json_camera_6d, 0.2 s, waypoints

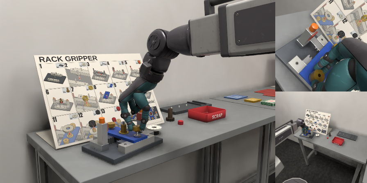R -4 93 694, 15 99 7, -84 9 53, 17, tips 14 30 122, 24 61 123, 6 63 122, -8 28 65, -17 31 56. Camera 280, -1 -99 -16
{"arm": {"position": [-0.004, 0.093, 0.694], "rotation": [-0.520, 0.138, -0.843, -0.841, 0.093, 0.533], "gripper": 0.017, "thumb": [0.014, 0.030, 0.122], "index": [0.024, 0.061, 0.123], "middle": [0.006, 0.063, 0.122], "ring": [-0.008, 0.028, 0.065], "little": [-0.017, 0.031, 0.056]}}

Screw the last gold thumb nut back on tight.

{"arm": {"position": [-0.003, 0.093, 0.693], "rotation": [-0.520, 0.142, -0.843, -0.849, 0.029, 0.528], "gripper": 0.002, "thumb": [0.016, 0.047, 0.116], "index": [0.022, 0.052, 0.120], "middle": [0.006, 0.054, 0.119], "ring": [-0.008, 0.028, 0.063], "little": [-0.016, 0.031, 0.057]}}
